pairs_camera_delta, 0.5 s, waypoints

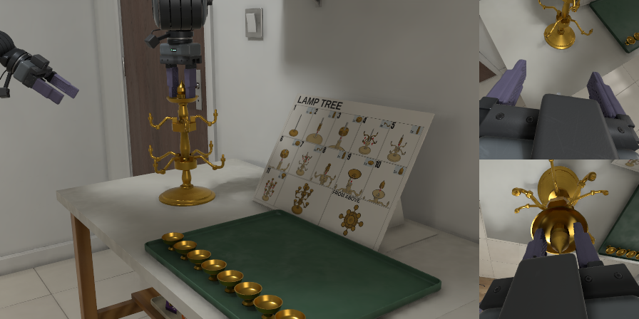R -145 -168 1374, 2 97 25, 84 12 -52, 43. L -450 -168 1406, 82 57 8, -7 25 -97, 94. Base. Camera 450, -2 -97 -25

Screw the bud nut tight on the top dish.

R: position x=+0 y=-1 z=-1 rotation rx=-0.2 ry=-7.0 rz=-1.8 | L: position x=+0 y=+0 z=+0 | base forward=+0 left=+0 turn_left=+0.0
